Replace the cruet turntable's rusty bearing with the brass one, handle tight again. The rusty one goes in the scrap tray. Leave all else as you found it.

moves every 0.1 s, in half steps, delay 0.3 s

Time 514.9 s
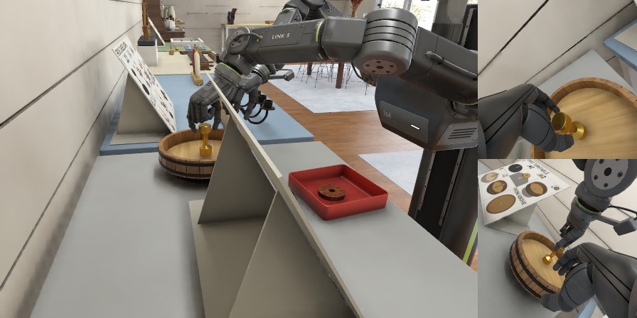C524 R500564468479594473442466426040t513513605i518565605m504565605r490565602l477568592e554497556 L479565441499600500588501547022t513485605i512436606m505464562r492467555l482467550e565514410

Lt500495500i500508500
Lt500499499i500504499
Lt500493498i501510497r500499499
Lt501486496i503516494m500500498r500500498l500500498
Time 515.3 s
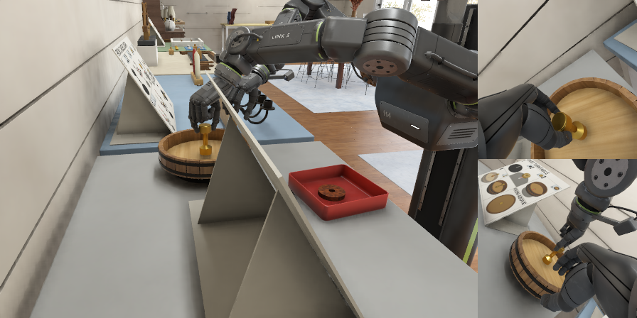C524 R500564468479594473442466426040t513513605i518565605m504565605r490565602l477568592e554497556 L479565441499600500588501547016t513481605i512442606m505464562r492467555l482467550e565514410

Lt501481495i503520493m500500497r500500497
hold
L504498500500506500500m500500497r500500498l501500498
L502498500500520500500r500500498
L502498498500538500500m500500497r500500498l501500498e506500472
L502496498500556500500
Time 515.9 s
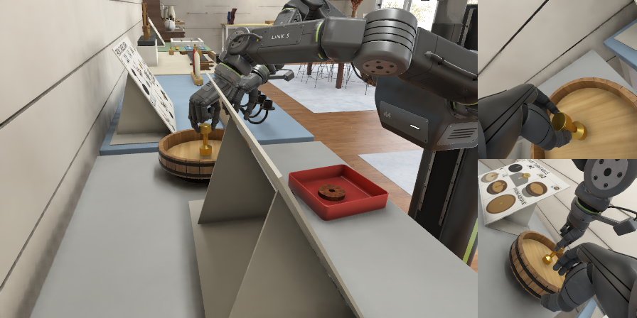C524 R500565468479594473442466426040t513513605i518565605m504565605r490565602l477568592e554497556 L479565441499600500588501547014t513480604i512444605m505464559r492466553l482467548e565514409

L504496500500568500500m500500497r500500498l500500498
L504496500500580502500
L504496500502586502500
L504498498502590502500m500499499r499499498l500499499
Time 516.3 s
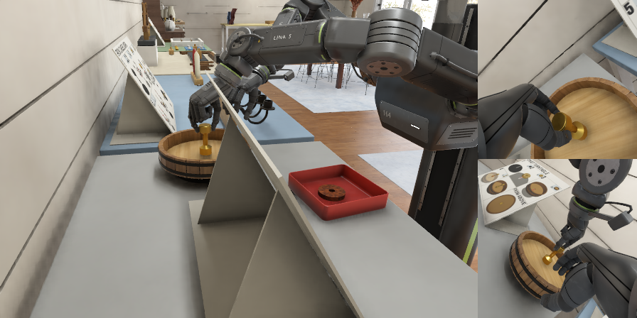C524 R500564468479594473442466426040t513513605i518565605m504565605r490565602l477568592e554497556 L479565441500600500596500527014t513480604i512444605m505464556r492467551l483467546e566514403

L504498498502588502500
L504496498500584502500e492548484
L504496498500576502500
L504496500500564500500m500499499r500499499l500499499
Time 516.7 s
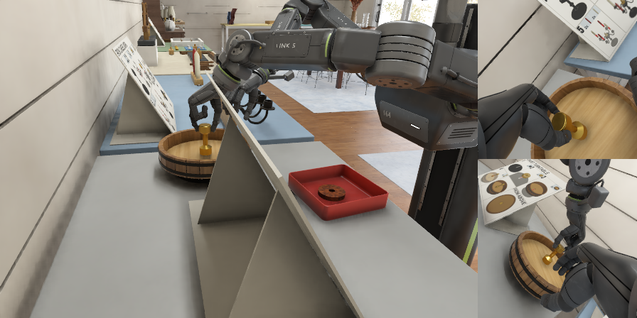C524 R500565467479594473442466426040t513513605i518565605m504565605r490565602l477568592e554497556 L480565441500600500598500479014t513480604i512443605m505463554r492466548l482466544e566521395

L504498500502548500500
L504498500502528500500
hold
hold
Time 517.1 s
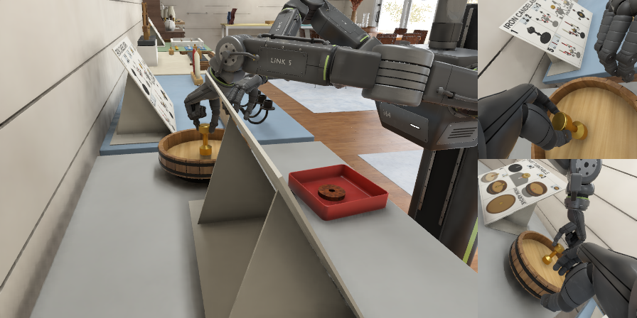C524 R500565468479594473442466426040t513513605i518565605m504565605r490565602l477568592e554497556 L480565441500600500579500439015t513480604i512443605m505462553r492465547l482465543e565527395

hold
hold
Lt501486496i503516495r500499500
Lt500495499i501506499
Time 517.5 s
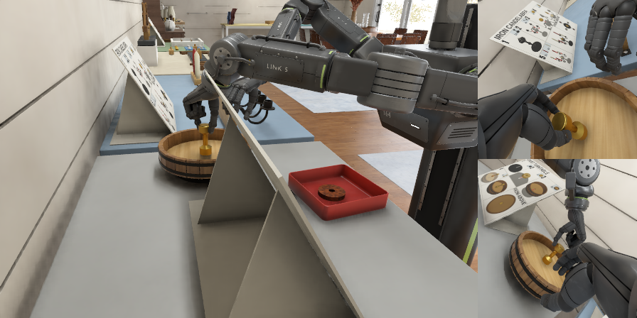C524 R500564468479594473442466426040t513513605i518565605m504565605r490565602l477568592e554497556 L480565441500600501576501435016t513481604i512443606m505462552r492464547l482465543e564528396

Lt500501500i500499500r500501500
Lt500501500i500499500r500501500
Lt500502500i500499500
Lt500502500i500499500
Lt500505500i500495500m500500501r500500501l500500501
Lt500507500i501491499m500501504r500502502l500501503
Lm500500505r500501505
Lt500503500i500496500m500500505r500500503l500502504
Lm500500505r500499504l500500503
Lm500501504r500499503
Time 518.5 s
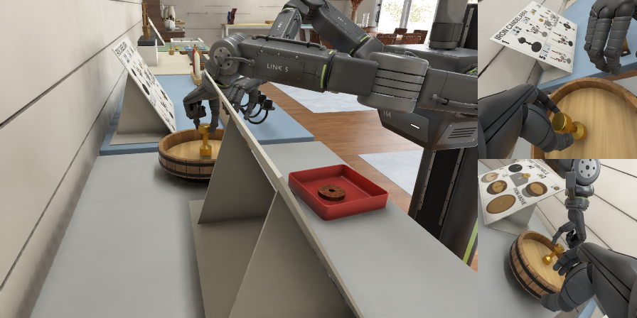C524 R500564468479594473442466426040t513513605i518565605m504565605r490565602l477568592e554497556 L480565441500600501576501435028t513488604i513433605m505463556r492467550l482466545e564528396

Lm500501503r500500503l500500501
L504498498r500500502l501501502
Lm500500501
L504498498500488500500r500500501
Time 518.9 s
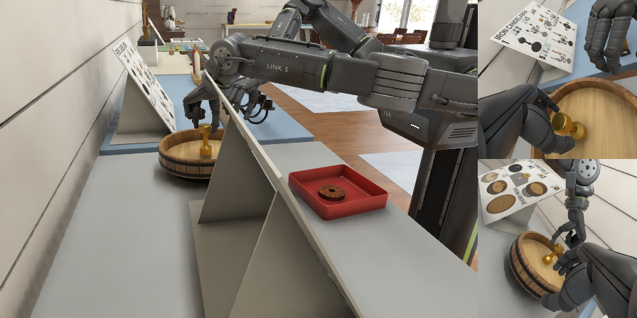C524 R500564468479594473442466426040t513513605i518565605m504565605r490565602l477568592e554497556 L480565441500600501576501435029t513489604i512432605m505463561r492466554l482466548e564528396

L504498500500472500500
L504496500500454500500
L502496498500438500500e510460498
L502496498500426500500
